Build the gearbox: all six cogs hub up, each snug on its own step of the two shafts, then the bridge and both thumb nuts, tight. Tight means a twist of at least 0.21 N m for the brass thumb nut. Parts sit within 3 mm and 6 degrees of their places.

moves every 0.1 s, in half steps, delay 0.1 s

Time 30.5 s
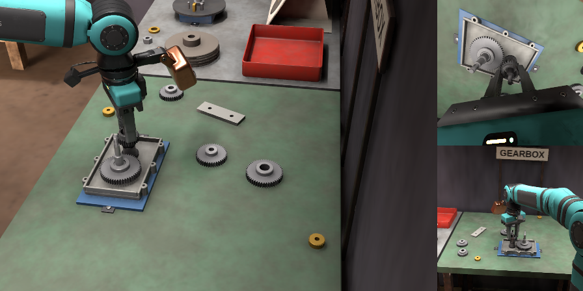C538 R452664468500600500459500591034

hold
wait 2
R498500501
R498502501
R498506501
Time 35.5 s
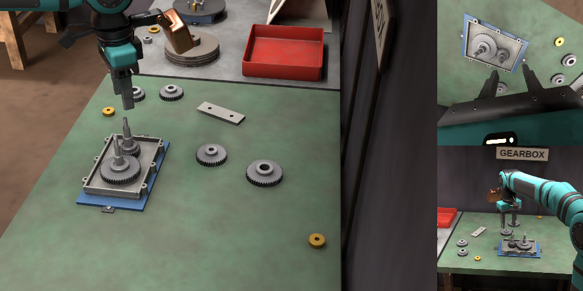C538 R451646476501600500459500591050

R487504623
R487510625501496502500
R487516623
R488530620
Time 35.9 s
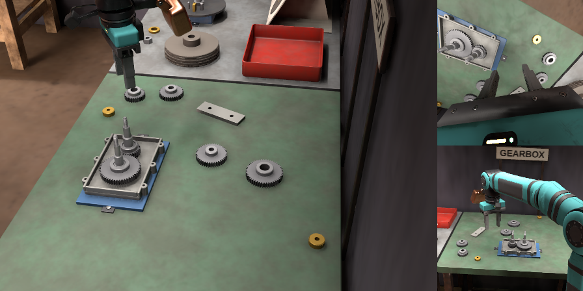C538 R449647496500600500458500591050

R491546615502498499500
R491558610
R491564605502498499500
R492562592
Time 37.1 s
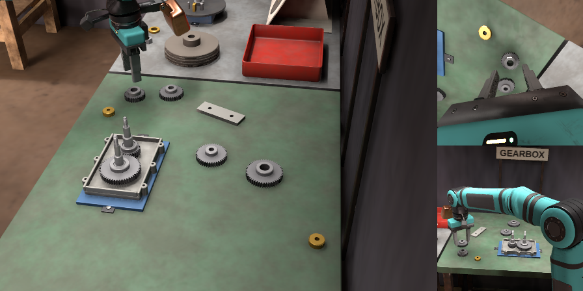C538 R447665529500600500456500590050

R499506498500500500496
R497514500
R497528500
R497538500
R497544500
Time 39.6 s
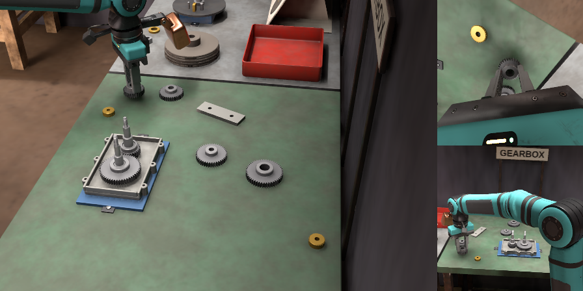C538 R447673530500600500456500590032

R499398468
R500404441
R501416416
R501426398
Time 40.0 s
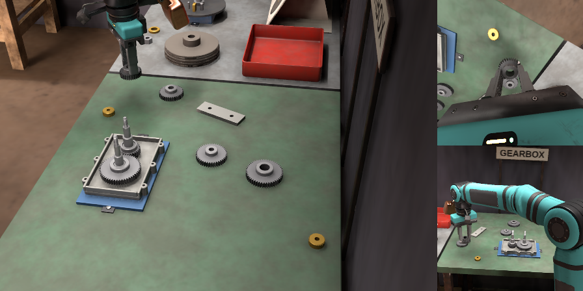C538 R447658524500600500456500590032

R501430391
R503440387
R503450384
R502468380
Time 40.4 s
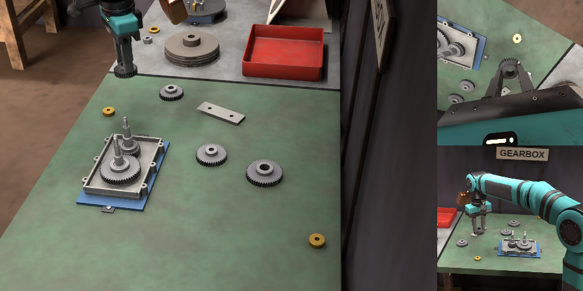C538 R448647507500600500456500590032

R500480377
R501492374
R502496373
R502496373
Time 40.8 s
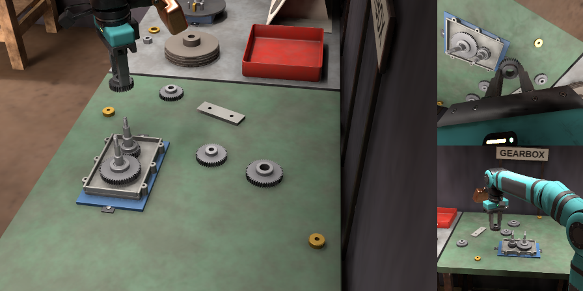C538 R448645487500600500456499590032

R502498373
R502498373
R503500374
R502512393
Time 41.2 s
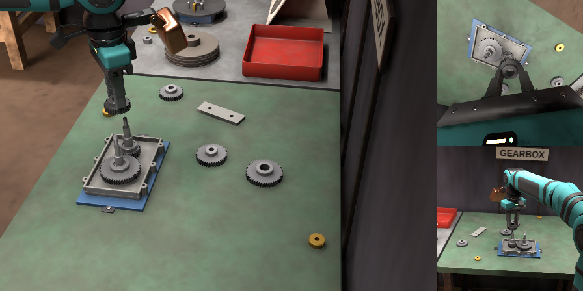C538 R449644467500600500456499590032

R501524416
R497534448
R497536472
R496526491
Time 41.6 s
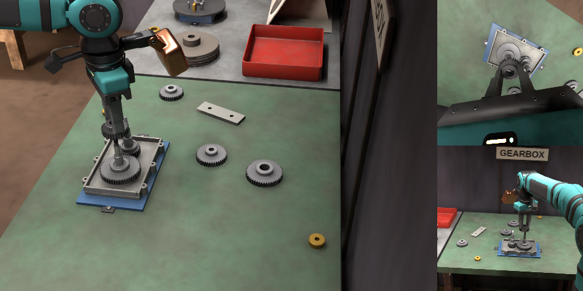C538 R449649454500600500456500590032

hold
hold
hold
hold
R498512501
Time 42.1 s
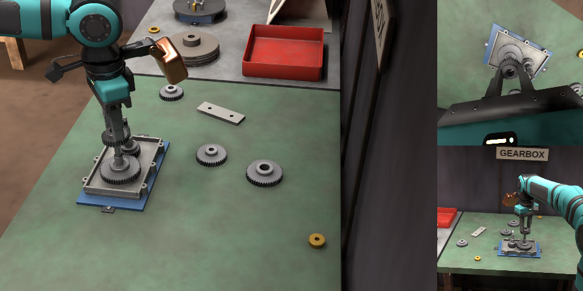C538 R449651453500600500456500590032

R497528500
R497542500
R497544500
R497530500
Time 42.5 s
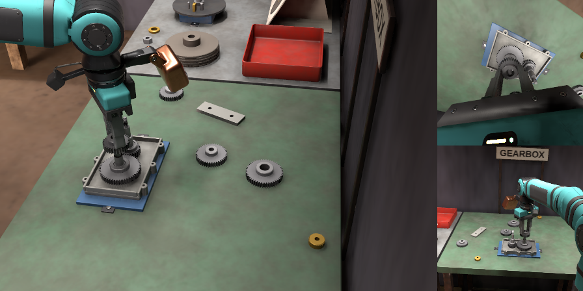C538 R449656453500600500456500590032

hold
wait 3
R498498501
R498500501
R498504501
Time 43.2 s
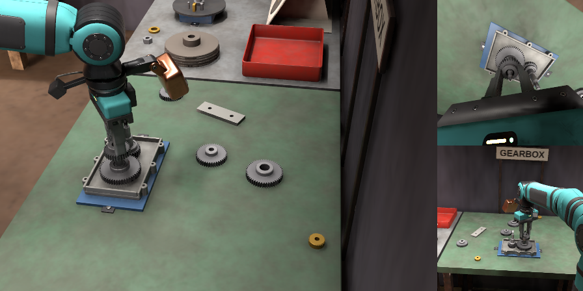C538 R449660453500600500456500590032

R500506500
R500508500
R499508498
R497508500
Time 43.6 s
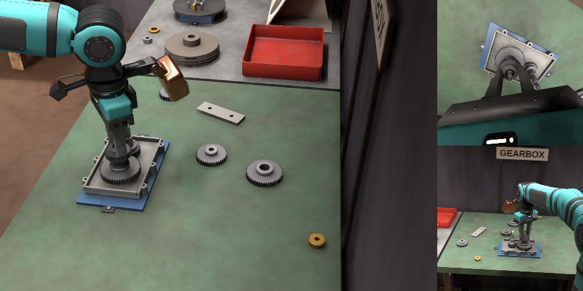C538 R449661453500600500456500590032

R497510500
R497510500
R498508501
R498508501
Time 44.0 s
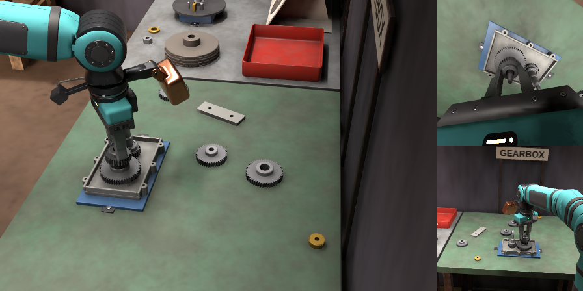C538 R449663453500600500456500590032

R498506501
R497504500
hold
hold
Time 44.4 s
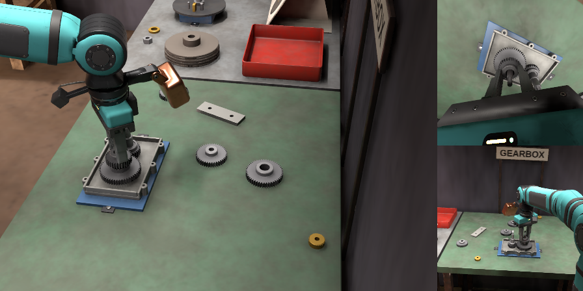C538 R449664453500600500456500590032

hold
R497500500
R497504500
R497508500
R498510501
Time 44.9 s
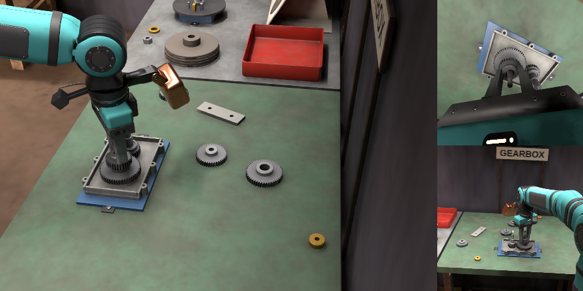C538 R449665453500600500456500590032

R498508501
R498510501
hold
R498512501
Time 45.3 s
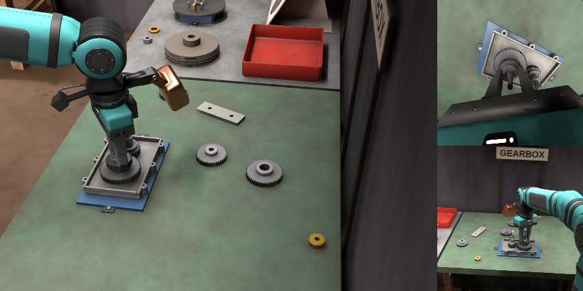C538 R449666453500600500456500590031

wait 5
R498506501
R498502501500498500520
hold
R498500501
hold
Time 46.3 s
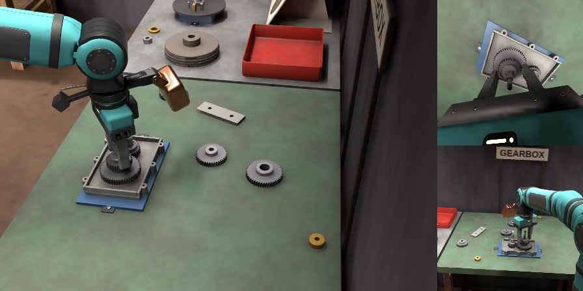C538 R449666453500600500455500589051

hold
hold
hold
R497486500
R497470500
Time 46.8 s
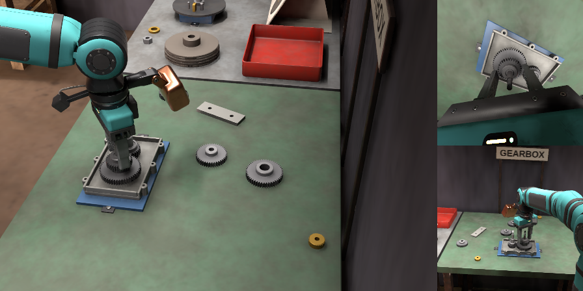C538 R449666453500600500455500589051

R497450500
R500432500
R503412500
R510400500
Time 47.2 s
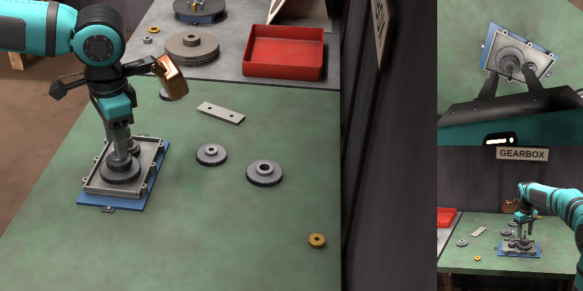C538 R449659453500600500455500589051

R537416503
R568444503
R597476504
R613496503
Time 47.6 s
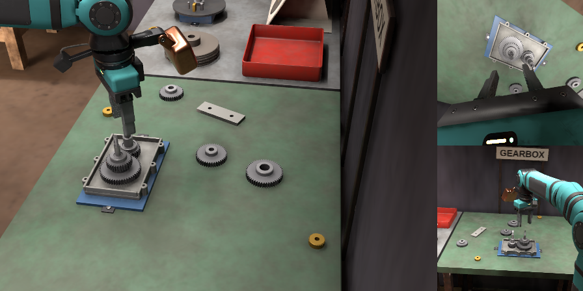C538 R456646454500600500455500589051

R617504502
R617506502
R614506502
R614506504
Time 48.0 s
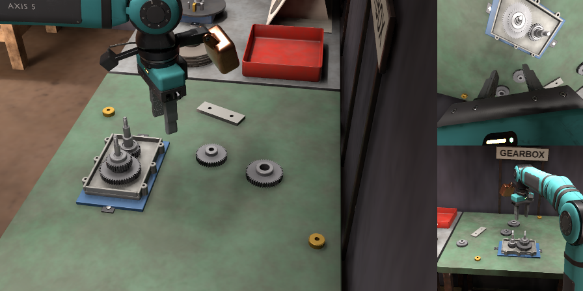C538 R475647454499600500455500589051

R614508504
R613514503
R607530502
R602544501
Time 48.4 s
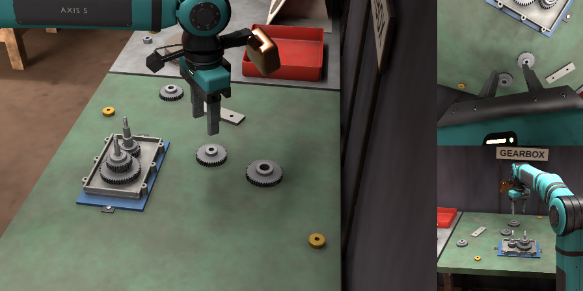C538 R493649455499600500455500589051

R597556502
R593560502
R583558502
R570550501
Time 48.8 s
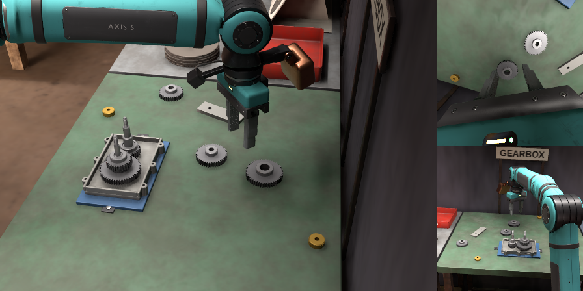C538 R510658455499600500455500589051

R556538502
R540528501
R524516502
hold
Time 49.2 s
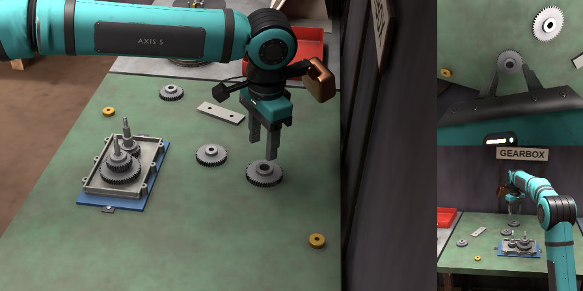C538 R519664455500600500455500589051

hold
hold
hold
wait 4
R497506502500500500496
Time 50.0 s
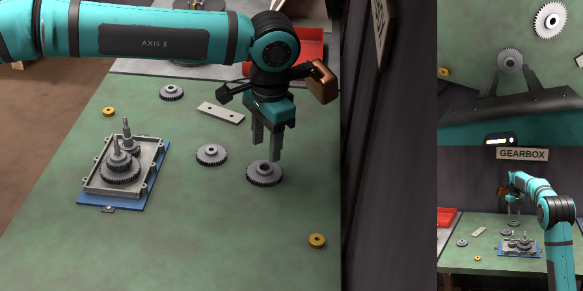C538 R520665455500600500455500589051

R497514502
R497528502
R498538501
R498546501
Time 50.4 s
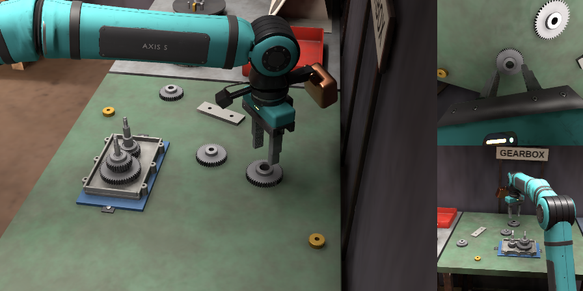C538 R520668455500600500455500589047

R498546501
R498540501
R498530501
R498518501
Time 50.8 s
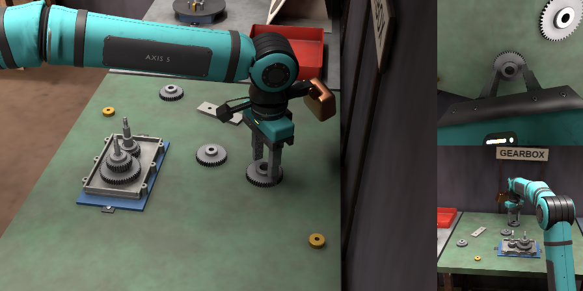C538 R520676455500600500455500589047

hold
hold
hold
R496498501500500500460
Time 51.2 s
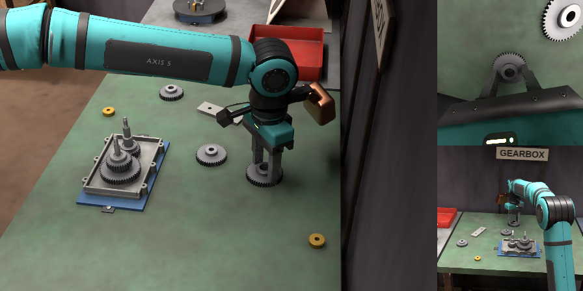C538 R520678455500600500455500589047

R496498501500500500460
R497498500500500500464
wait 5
R498486501
R498472501
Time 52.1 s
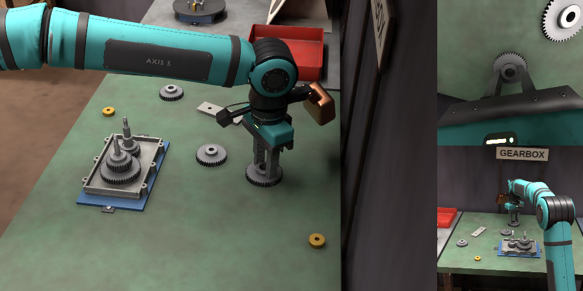C538 R520678455500600500455500589035

R498448501
R497428502
R490406503
R479398505
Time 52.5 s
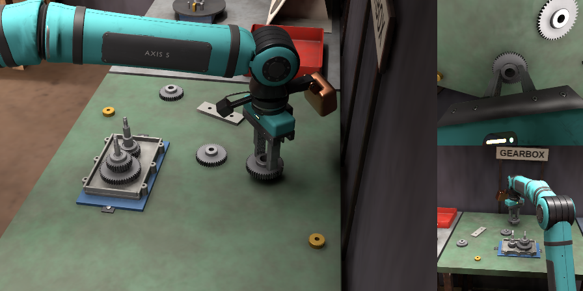C538 R520670455500600500455500589035

R450406509500502500500
R423422513
R402436518
R394444520500504500500
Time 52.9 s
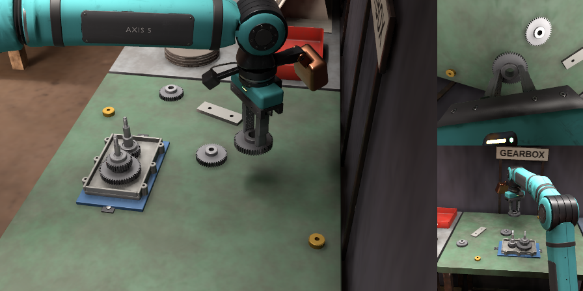C538 R512657457500600500456500590035

R392446521
R392446521500504500500
R390450522
R390456522500504500500
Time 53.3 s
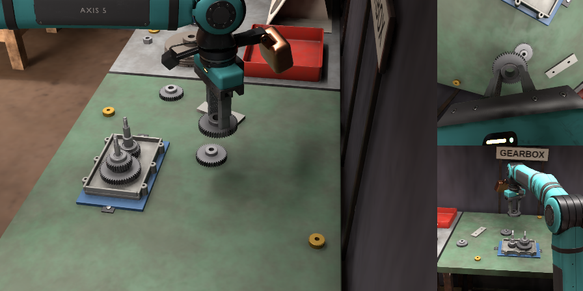C538 R495649460500600500458500591035

R386468523
R386480523500504500500
R383490522
R382494521500504500500
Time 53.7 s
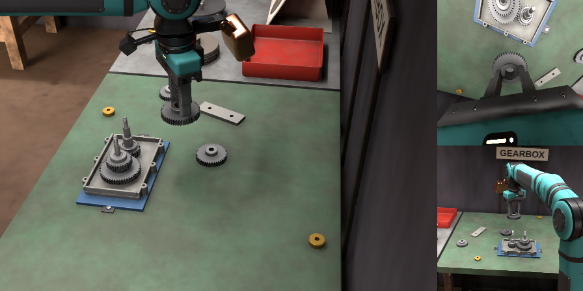C538 R477645463500600500459500591035

R380494522
R384496520
R404508517
R426524514
